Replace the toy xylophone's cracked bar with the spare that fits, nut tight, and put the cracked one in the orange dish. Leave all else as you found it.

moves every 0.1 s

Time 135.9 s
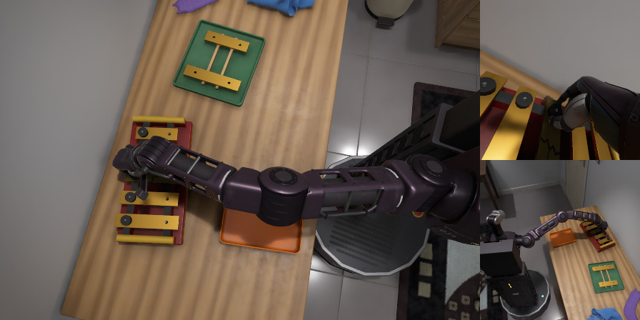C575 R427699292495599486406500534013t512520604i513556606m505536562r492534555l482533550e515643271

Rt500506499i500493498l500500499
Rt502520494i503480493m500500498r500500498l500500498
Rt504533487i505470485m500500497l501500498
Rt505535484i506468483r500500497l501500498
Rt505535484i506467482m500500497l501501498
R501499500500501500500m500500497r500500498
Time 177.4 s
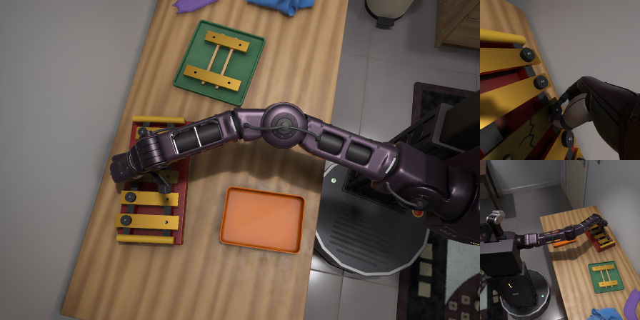C575 R428699291491597520408499461011t514522604i513555605m505537554r492533549l482535544e517650308

R506500499518445512500
R506501501513447512500
R505501502508449511500
R504500502504456508500i503485495r500501499
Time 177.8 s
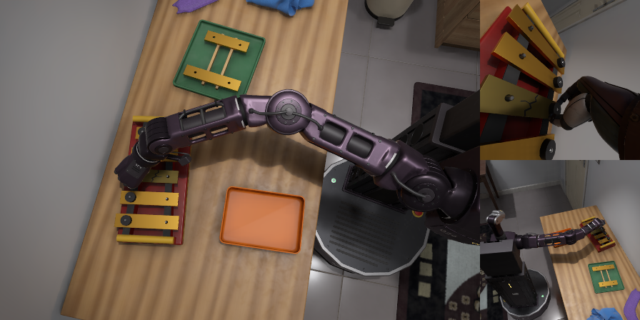C575 R428699291459589520456500410010t514524604i512556606m505538553r492534548l482535543e520654315

R502500500502473505500
hold
hold
hold
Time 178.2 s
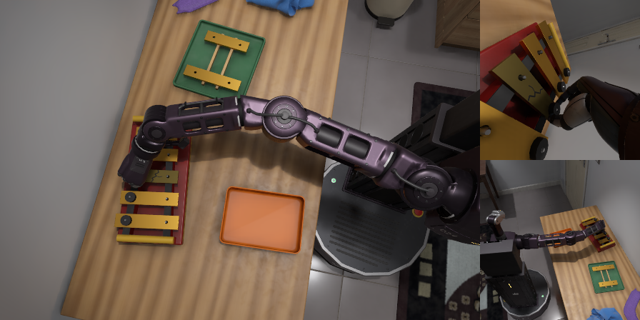C575 R428699291451587510478500402011t514523604i514555605m505538553r492535547l482535543e518658313

hold
hold
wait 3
R501500498500504499500t499509498i501491498
R501500498500511498500t500501500i500498500
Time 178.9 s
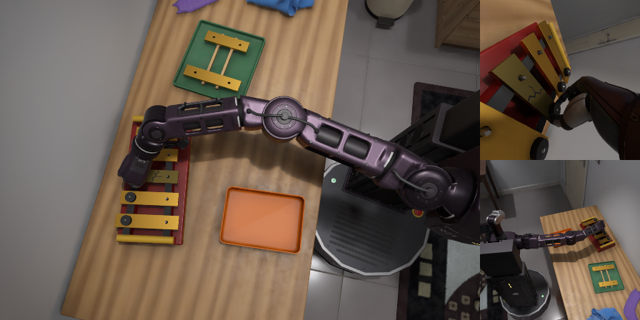C575 R428699291452587511478500403011t514523604i514555605m505538553r492535547l482535543e518657313

R500500498498525496500t500498500i500502500
R499500497496538493500t501497500i500504500
R497499498492547490500e498481489
R496498498488552489500i500501500
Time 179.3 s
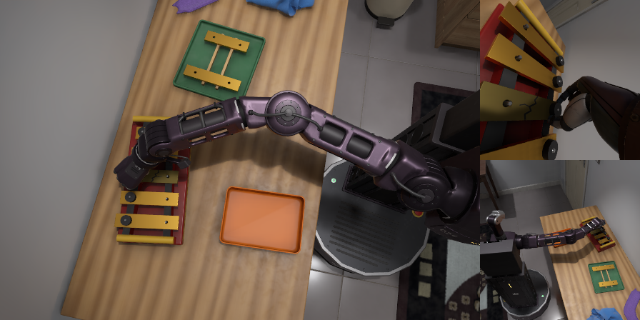C575 R428700291469592525437500423016t514520605i513559606m505538553r492535547l482535543e519651313

R497498500483554489500t500499500m500499503r500500501l500500501
R498499501478555490500t499499500m500499506r500499505l500498504
R499499503474554494500i499500500m500499506
R500500504473554498500t499500500i499501500m500500505r500499503l501497503
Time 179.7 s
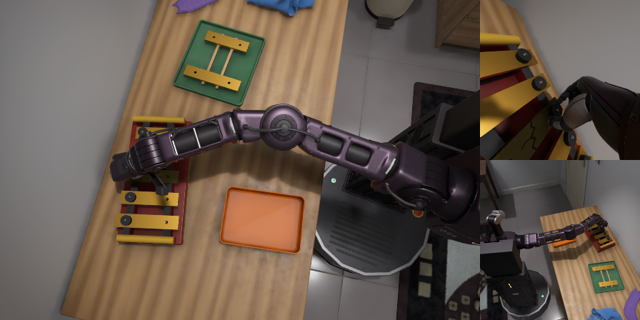C575 R427700291498599510401499485016t513519605i513559606m505536558r492534551l481534546e517651306

R502498504473553503500m500500504r500500502l501499502
R504499504474552507500m500500502r500500502l501499502
R505500503477552511500m500500502l500501502
R506501501481551513500r500500502l500500501
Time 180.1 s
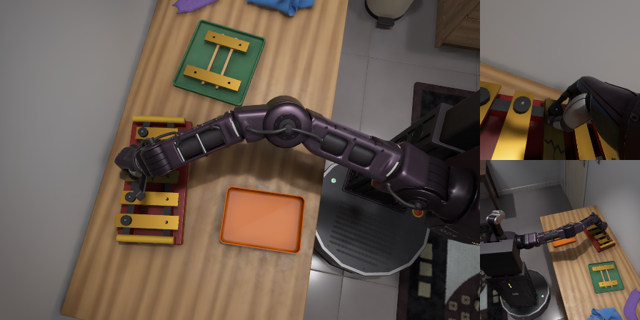C575 R428700292486597480415499553017t513519605i513560606m505536561r492534554l482532549e518644307

R506501499486553514500l500500501
R505500497490554514500l500500501e492501473
R504500497494548512500r500500501e488511470
R503500497497540508500e487518467
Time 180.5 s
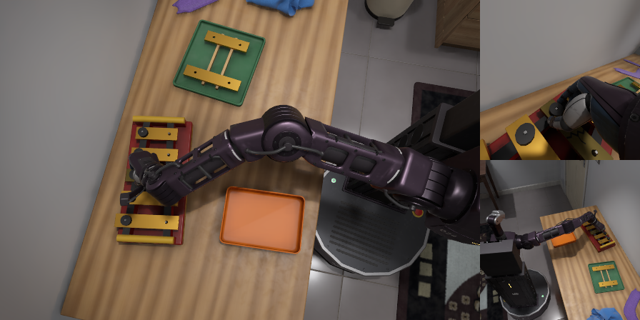C575 R428700291459590484463500593017t513519605i513560606m505536562r492534555l482533550e516642298

R502500498499533504500
R502500499500528502500
R502500497500520501500
R503500497500511500500
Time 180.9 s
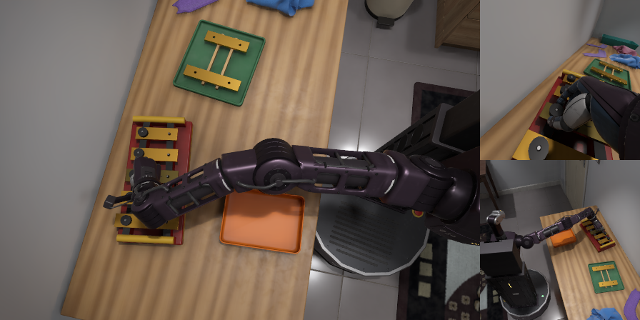C575 R428700291450587504508500600017t513519605i513560606m505536562r492534555l482533550e513649284

R503500499500503500500
hold
hold
R501499500500498500500t500505500i500494500
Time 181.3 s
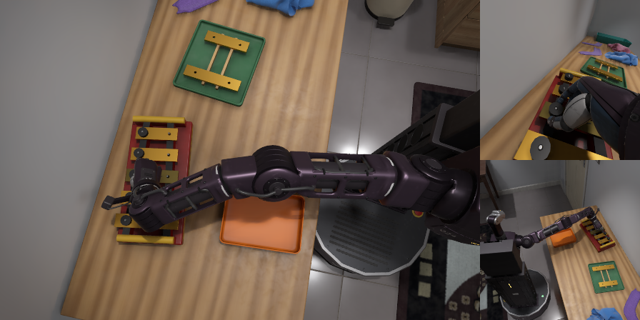C575 R428700291450587505511500599017t513519605i513560606m505536562r492534555l482533550e513650282

R501499500500496500500
R501498501500491500500t500505500i500494500e502491515
R501498502500485500500t500501499
R501499502500476498500t500507498i501491497r500500499l500500499e508480530
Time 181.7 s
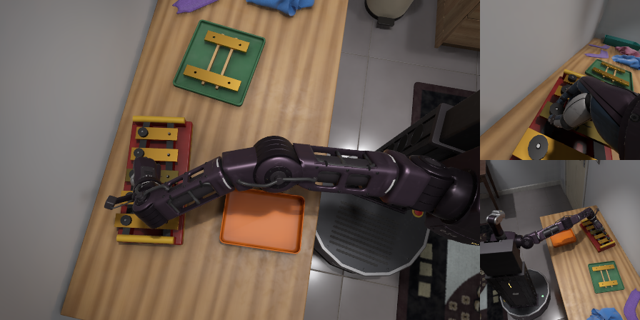C575 R428699291450587500500500600013t513521605i512557606m505536562r492534555l482533550e514647288

R501499502501469496500t501513497i502486496m500500498r500500497l501500498e511478530
R501498503502463494500t500509498i502491497m500500497
R500498503504457491500t500510497i502490497l501500498
R498498503507451488500t500512497i502488497m500500497r500500498l500500498
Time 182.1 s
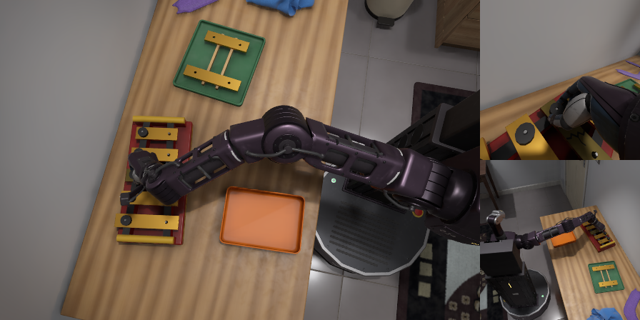C575 R428700291463591481453500588011t514522604i513556605m506536559r492534553l483533548e518640300

R497497501512449486500t500514496i502486496m500500497r500500498
R497497499516449487500t499515496i502485496r500500498l500500498
R497497497521449489500m500500497r500500498
R498497496524448492500r500500498l500501498
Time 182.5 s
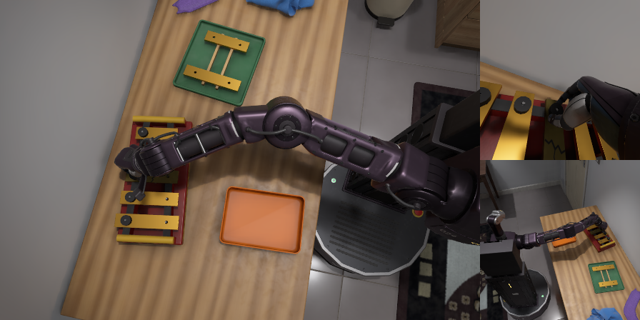C575 R428700291490598482411500545011t514522604i513555605m506536556r492534551l482533546e518646307

R500498496527447496500m500500498r500500498
R502498496528446500500
R504498496527445506500m500501498r499501498l500501499
R505498497524445510500t500517495l500501499
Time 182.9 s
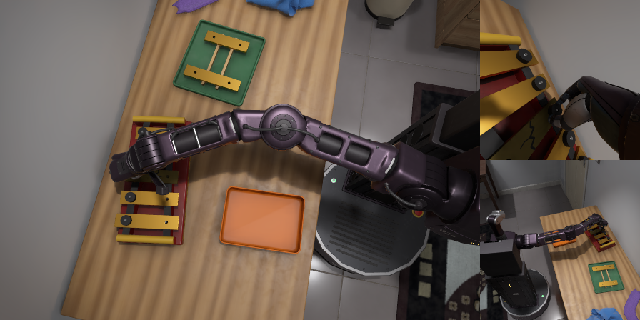C575 R427699291493598518406500466011t513521605i513554605m506537554r492534548l482534544e517651307

R506498499519446512500
R506499500514447513500
R505499502509449511500
R504498502505453509500t499516495i502486495r500501499
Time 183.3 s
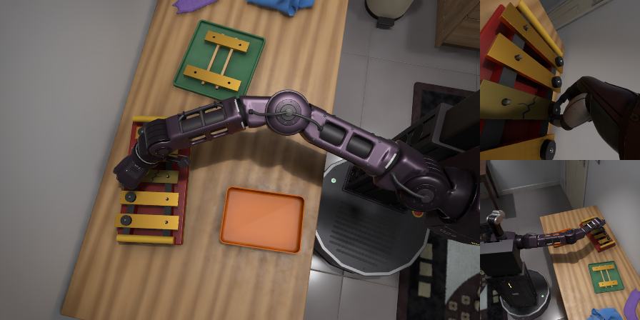C575 R428699291461590521452500412011t515523604i513555606m506537553r491535547l482535543e520653314

R503498501502468506500
hold
Rt497515495r500501500
R502498499
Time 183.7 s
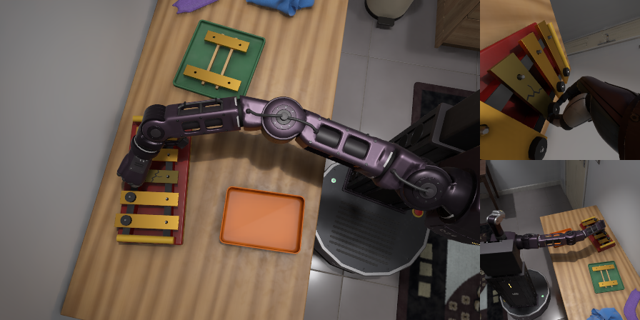C575 R428699291452587510478500402011t515523604i513555605m506537553r491536547l482535543e518658312

hold
R502498499500503500500t498507498i501493498
R502499499500507499500t500501500i500501500
R501499499500518497500t500498500i500503500
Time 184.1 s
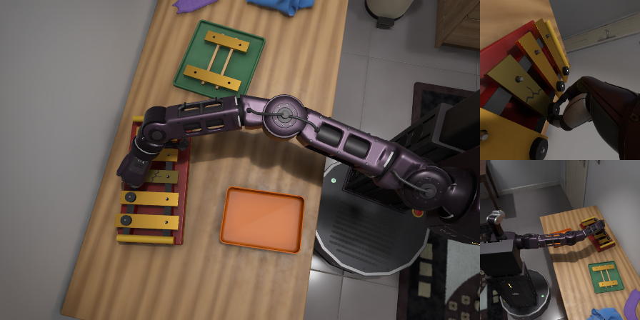C575 R428699291453587513472500404013t515521604i513556606m506537553r491536547l482535543e519657313

R500499498498531494500t500496500i500504500
R499500497495542492500t500497500e501481496
R498500498491549489500
R497500499486552488500t499500500i500501500m500499503r500500501l500499502
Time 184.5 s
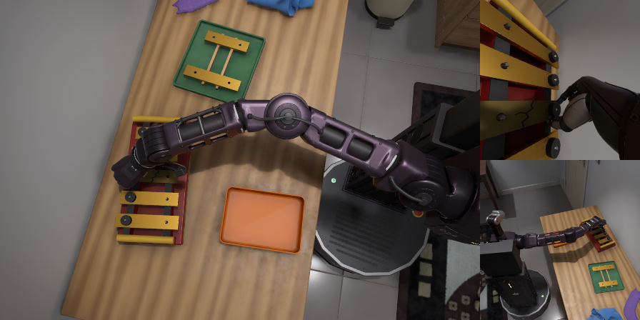C575 R428699291477594527424500434017t515518604i513559605m506537553r491536547l482535543e519651312

R497499500481553489500m500500505r500497503l500499503e491501478
R498499502477553492500t498500500m500500506r500499503
R500499504474553496500m500500505r500499505l501498503
R502499504473553500500m500500505r500500504l501498503
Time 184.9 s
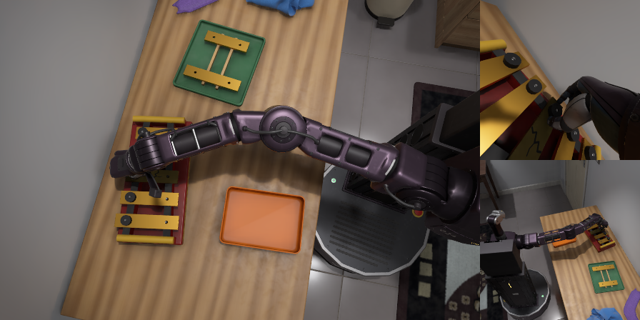C575 R427699291499600503400499500017t513518604i513560605m506537559r492534552l482533547e517650306

R503499504474552504500r500499504
R504500503476551508500
R505500502479549512500r500500502l500501501
R506500501483550514500e502479488
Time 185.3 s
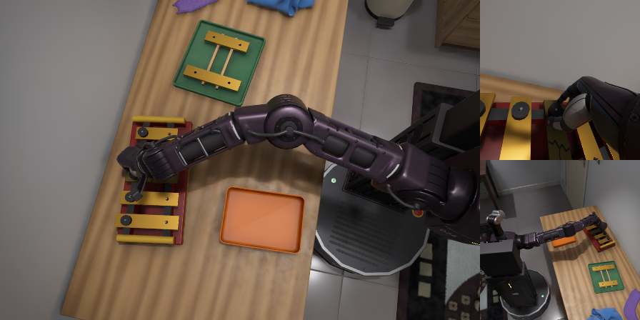C575 R428699292480595477423499564017t513518604i513560605m506537562r492534555l482532549e519643306

R506501499487553515500e496488477
R505501497491552513500l500500501e491502471
R503500496495548511500e488514466
R503500497497540507500
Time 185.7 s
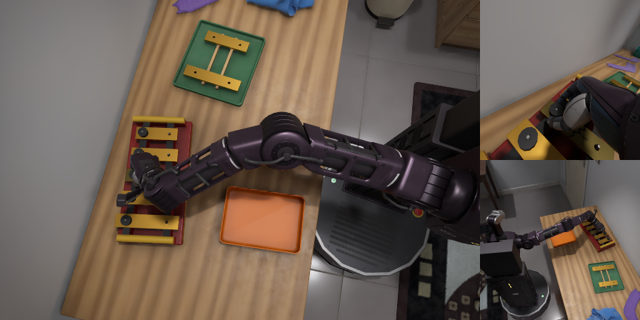C575 R428699291453588491480500598017t513518604i513560605m506537562r492534555l482532550e516641296

R502500498499532504500
R502500498500526502500
R502500498500517500500
hold
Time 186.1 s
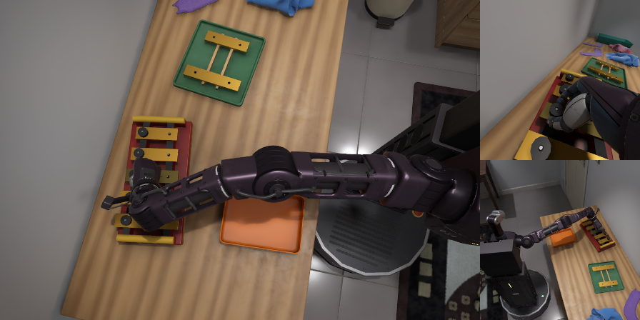C575 R428700291451587506511500599017t513518604i513560605m506537562r492534555l482532550e513649282

R503500500500501500500
hold
R502499500
Rt500505500i500494500
